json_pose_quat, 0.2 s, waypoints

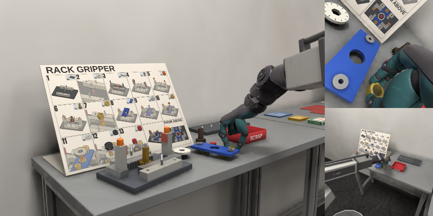R 647 -269 19, 0 0 -100, 100 6 0, 18, tips 16 29 121, 24 60 122, 6 64 123, -8 29 70, -16 30 60. Camera 165 490 280, 71 -69 -16, -70 -72 -1
{"arm": {"position": [0.647, -0.269, 0.019], "rotation": [0.002, -0.687, -0.727, 0.000], "gripper": 0.018, "thumb": [0.016, 0.029, 0.121], "index": [0.024, 0.060, 0.122], "middle": [0.006, 0.064, 0.123], "ring": [-0.008, 0.029, 0.070], "little": [-0.016, 0.030, 0.060]}}

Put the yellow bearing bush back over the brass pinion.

{"arm": {"position": [0.647, -0.270, 0.020], "gripper": 0.003, "thumb": [0.016, 0.044, 0.116], "index": [0.023, 0.053, 0.121], "middle": [0.006, 0.055, 0.120], "ring": [-0.008, 0.028, 0.066], "little": [-0.016, 0.030, 0.058]}}
